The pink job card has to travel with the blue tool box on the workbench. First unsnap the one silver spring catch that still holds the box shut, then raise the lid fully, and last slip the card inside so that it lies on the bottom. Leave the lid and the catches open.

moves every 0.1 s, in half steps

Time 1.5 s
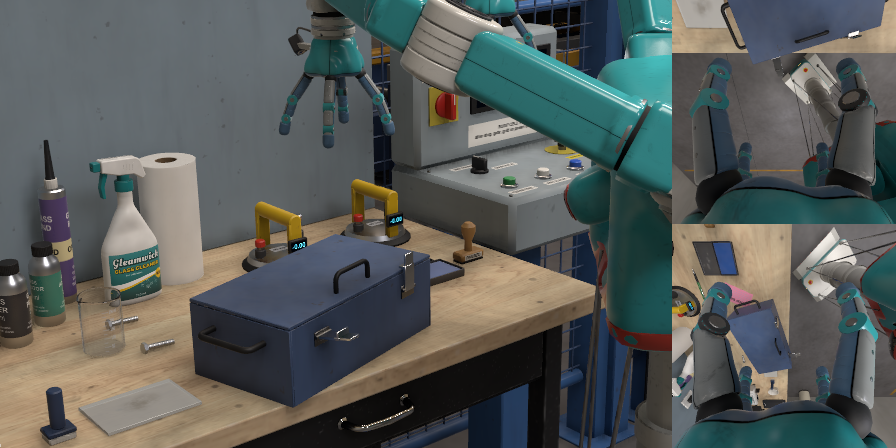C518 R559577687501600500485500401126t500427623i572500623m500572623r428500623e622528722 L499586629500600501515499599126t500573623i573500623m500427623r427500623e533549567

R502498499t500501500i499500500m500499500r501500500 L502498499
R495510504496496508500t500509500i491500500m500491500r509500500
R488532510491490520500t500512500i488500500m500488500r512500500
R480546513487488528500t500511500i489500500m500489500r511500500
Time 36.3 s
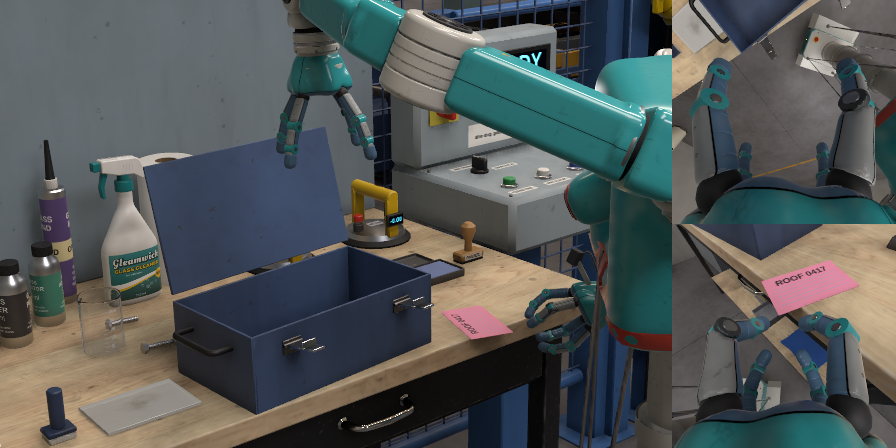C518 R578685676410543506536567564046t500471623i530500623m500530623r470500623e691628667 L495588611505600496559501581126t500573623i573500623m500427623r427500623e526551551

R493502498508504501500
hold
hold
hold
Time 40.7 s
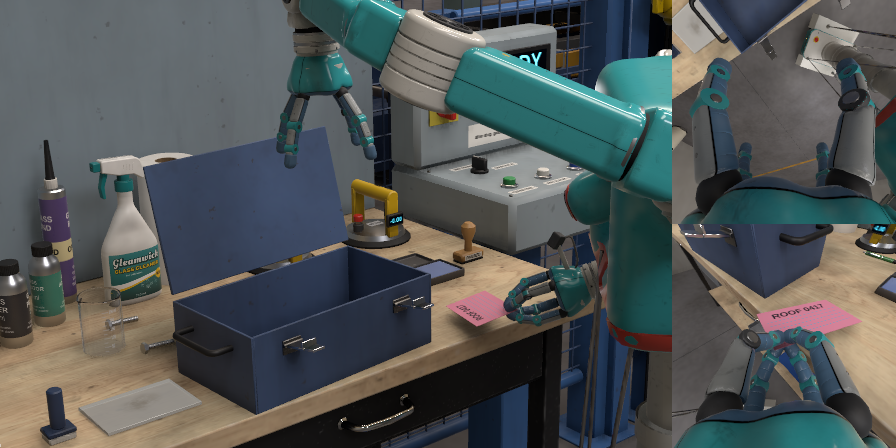C518 R567673675406534507530567568002t500493622i508500623m500508623r493500623e685633656 L495588611505600496559501581126t500573623i573500623m500427623r427500623e526551551

R504464492i482501488r518502488
R502486499501498502500i482501489r518502489
Ri482501488r518502489
Ri482501488m499484490r518502489
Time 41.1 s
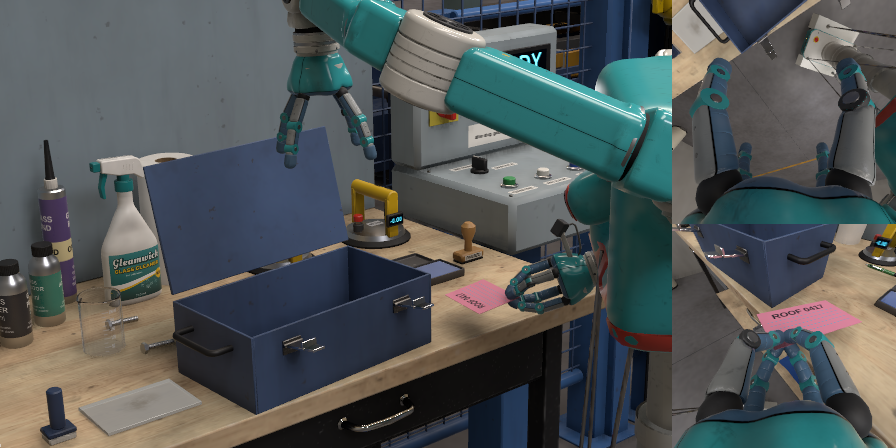C518 R567668674406532504526567569002t500493622i508500623m500508623r493500623e687632659 L495588611505600496559501581126t500573623i573500623m500427623r427500623e526551551

R502498496500498500500i482501488m499484490r518502489
R509502470497484497500i482501488m499484490r518502489
R518508442496470495500i482501488m499484490r518502489
R517508432496464495500i482502488m499484490r518502488
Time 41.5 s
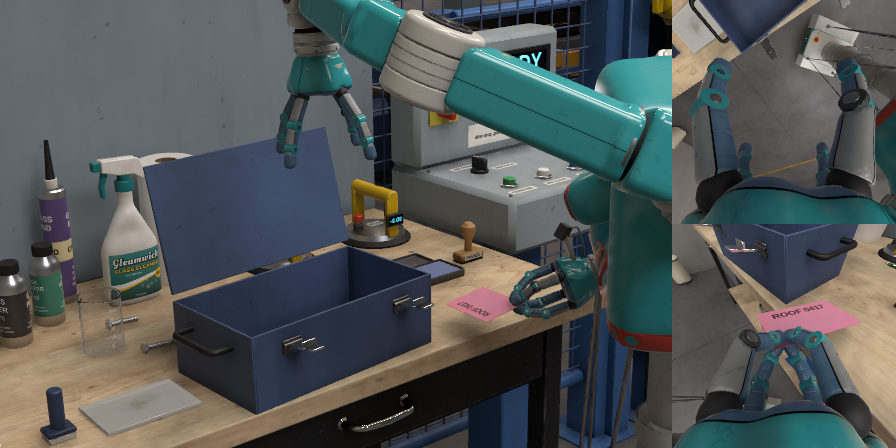C518 R569670667406534493519568571002t500493622i508500623m500508623r493500623e689630666 L495588611505600496559501581126t500573623i573500623m500427623r427500623e526551551

R510506433495462494500i482502488m499484490r518502488
R496506437495462497500i482502488m499484490r518502489
R481506441494462499500i481502488m499484490r518502489
R469506448496462501500i481502488m499484490r517502489
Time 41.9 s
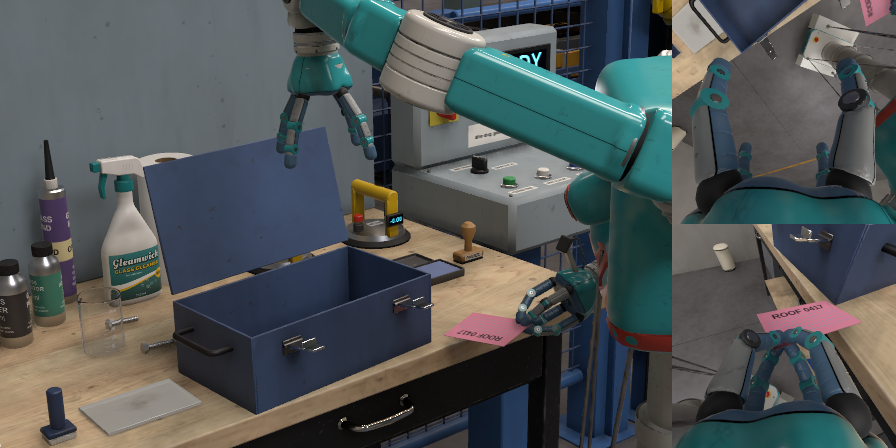C518 R569672652413536465500570571002t500493622i508500623m500508623r493500623e685634682 L495588611504600496559501581126t500573623i573500623m500427623r427500623e526551551

R457504453497462503500i481502488m499484491r518502489
R446498451498462501500i481502488m499484491r518502489
R436490446498462501500i481502488m499484491r518502489
R430478441501462502500i481502487m499484490r518502489
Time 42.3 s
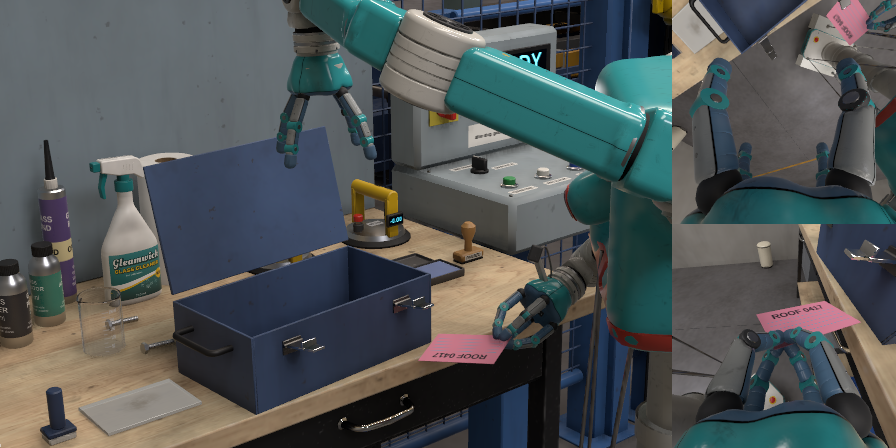C518 R558672640427534441479571567002t500493622i507500623m500508623r493500623e666647695 L495588611504600496559501581126t500573623i573500623m500427623r427500623e526551551

R427464441504462502500i481502487m499484490r518502489
R428444448505466503500i481502487m499484490r518502489
R429424459508470504500i481502487m498484490r518502489
R433410477510476502500i481502487m498484490r517502489
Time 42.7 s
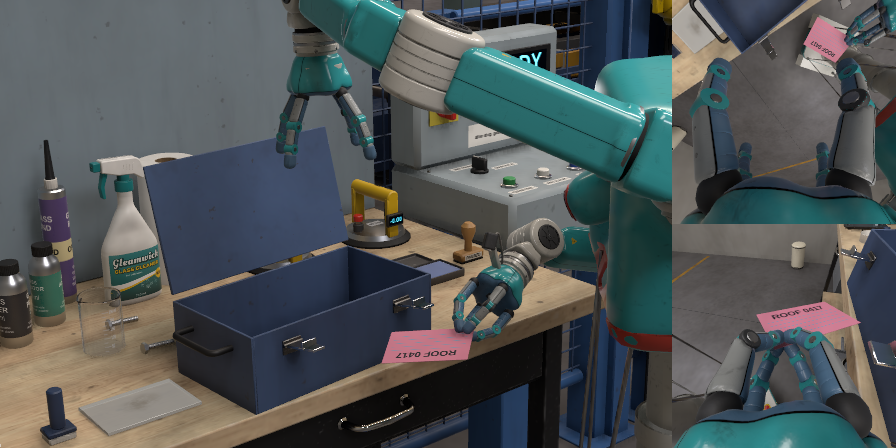C518 R542661628444536426460567563002t500493622i507500623m500507623r493500623e636658699 L495588611504600496559501581126t500573623i573500623m500427623r427500623e526551551

R435408496511482501500i481502487m498484490r517502489
R430414515514488499500i481502487m498484490r517502489
R423422528517492496500i481502487m498484490r517502489
R418432538518496493500i481502487m498484490r517502489
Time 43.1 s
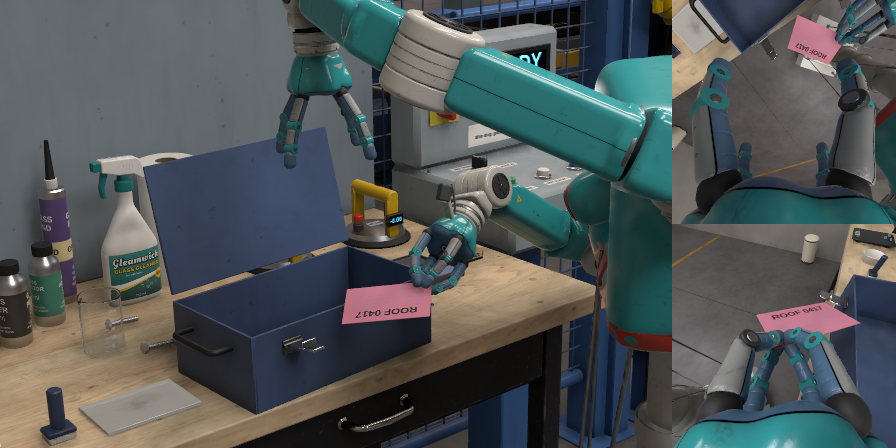C518 R527644631452545425454560565002t500493622i507500623m500507623r493500623e606655705 L495588611504600496559501581126t500573623i573500623m500427623r427500623e526551551

R417438543518500491500i481502487m498484490r517502489
R416440549521502488500i481502487m498485490r517502489
R418444551523504487500i481502487m498485490r517502489
R418452551526506484500i481502488m498485491r517502490
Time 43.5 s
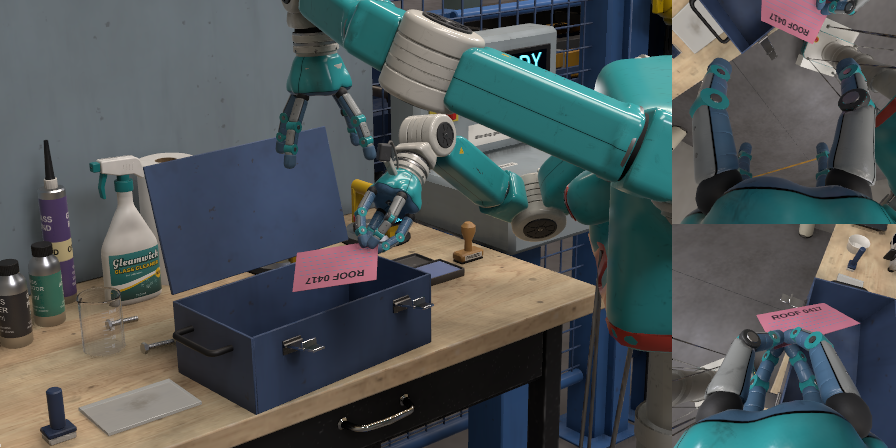C518 R508632641456561434460553575002t500492622i507500623m500507623r493500623e580641712 L495588611504600496559501581126t500573623i573500623m500427623r427500623e526551551

R420466551526506482500i481502487m498485491r517502489e414422502
R438512542528504480500i481502487m498485491r517502489e441446493
R458560531527504479500i481502487m498485491r517502489e467474491
R475586523525504480500i481502487m498485491r517502489e483494488
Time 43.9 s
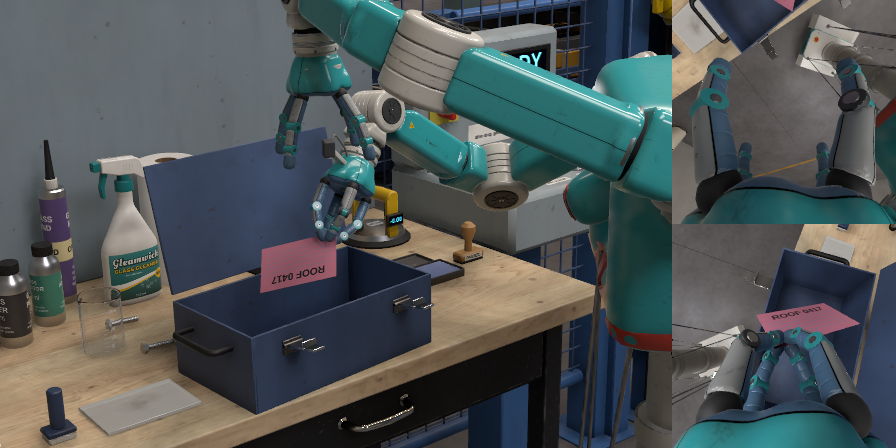C518 R494636651465579450470542586002t500492622i507500623m500507623r493500623e567629711 L495589611505600496559501581126t500573623i573500623m500427623r427500623e526551551

R487594516522502482500i481502487m498485491r517502489e493504485
R497598512520502484500i481502487m498485491r517502489e502512486
R504592512517500486500i481502487m498485491r517502489e506516488
R513572520511500491500i481502487m498485491r517502489
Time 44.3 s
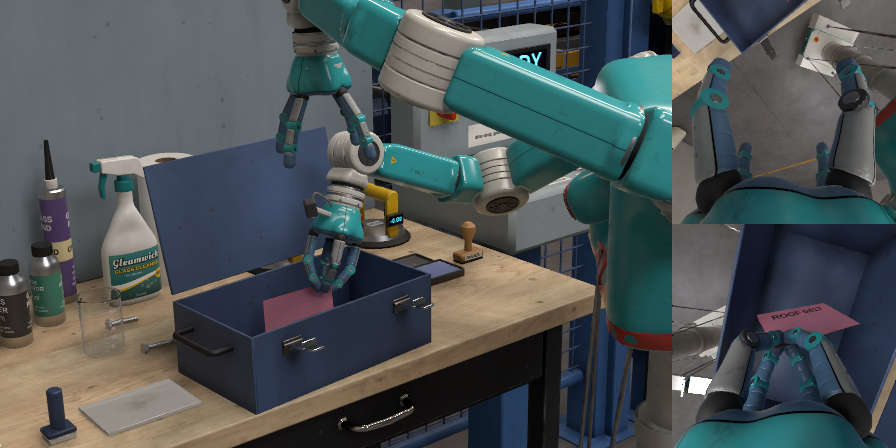C518 R492657655476590463475532592002t500492622i507500623m500507623r493500623e566631708 L495588611505600496559501581126t500573623i573500623m500427623r427500623e526551551

R521550529507500497500t499506497i481502487m497485491r517502489
R525540534506500498500t499506497i481502487m497485491r517502489
R525538531505500496500t499505497i480502487m497484491r518502489
R520538525t499505497i480502487m497485491r518502489
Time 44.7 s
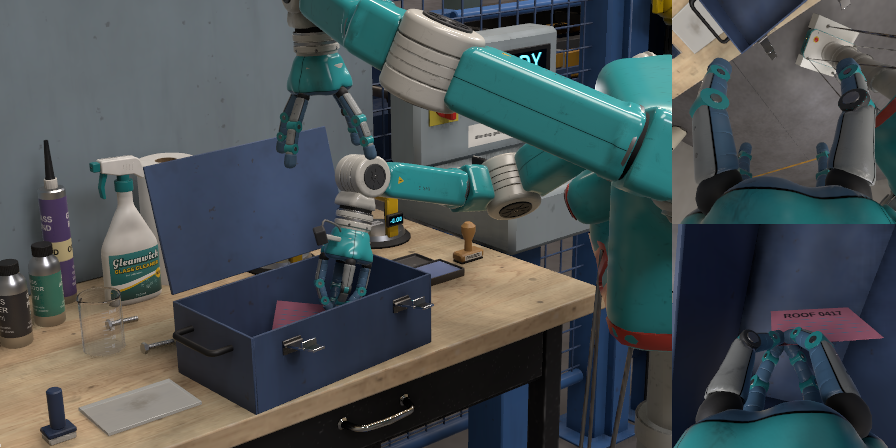C518 R497668662478592467476528593001t500493622i507500623m500507623r493500623e572634712 L495588611505600496559501581126t500573623i573500623m500427623r427500623e526551551

R516538523502500499500t499506497i481502487m497485491r517502489
R516544520503500497500t499505497i481502487m497485491r518502489
R513548516t499504497i480502486m497483490r518502488
R505534506t500507495i482500490m500481488r520500487
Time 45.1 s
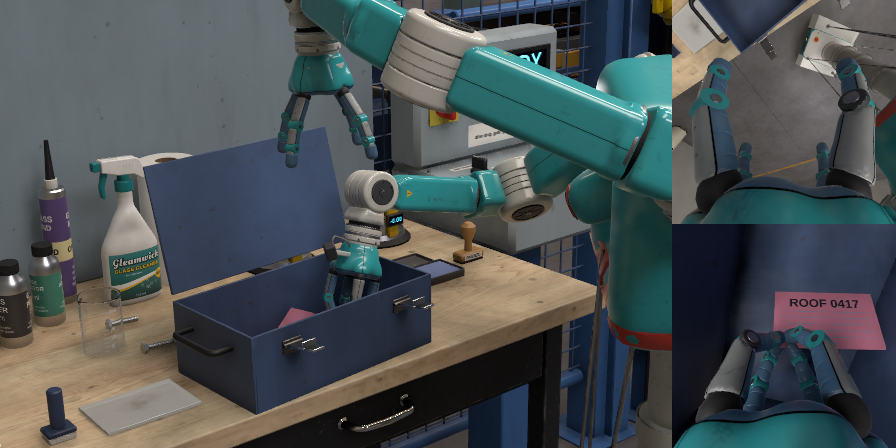C518 R500676666478592467475527593004t500494621i509500622m500511625r490500625e577636714 L496588611504600496559501581126t500573623i573500623m500427623r427500623e526551551

hold
hold
hold
R509508495503500495500
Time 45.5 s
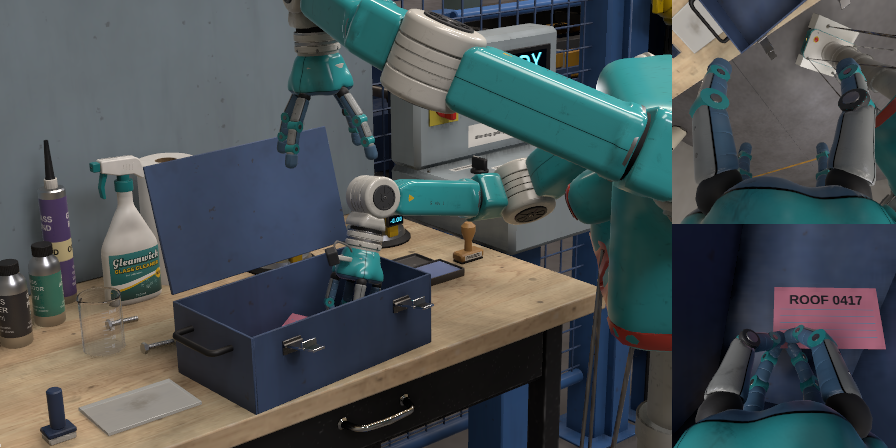C518 R500677666478592467475528593004t500494621i509500622m500511625r489500625e577637714 L496588611504600496559501581126t500573623i573500623m500427623r427500623e526551551

R517508489e504512492
R516508487
hold
hold
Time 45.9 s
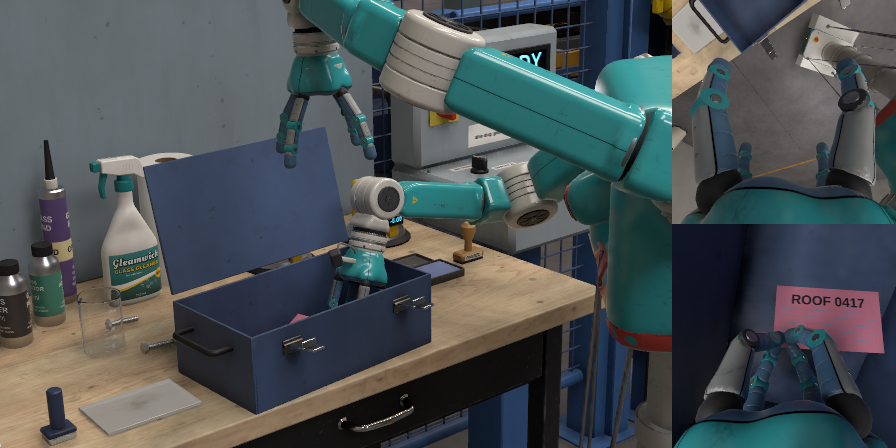C518 R502677665478592467476527593005t500493620i509500622m500512625r489500625e579638713 L495588611504600496559501581126t500573623i573500623m500427623r427500623e526551551

R506506495
Ri482500491
Rt500499500i491500496m500488492r512500492
Rt500485502i509500500m500506497r493500497
Rt500481503i521500502m500518498r481500498
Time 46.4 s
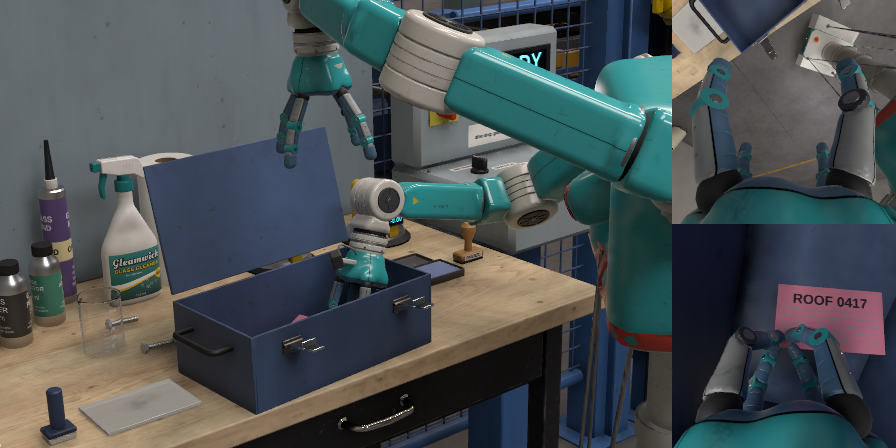C518 R503678664479592468476527593015t500486621i512500621m500514624r487500624e579638713 L495588611505600496559501581126t500573623i573500623m500427623r427500623e526551551

Rt500476503i523500502m500520498r478500498
Rt500485501i519500501m500518499
Rt500493500i508500500m500509500r491500500
Rt500498500m500503500r497500500
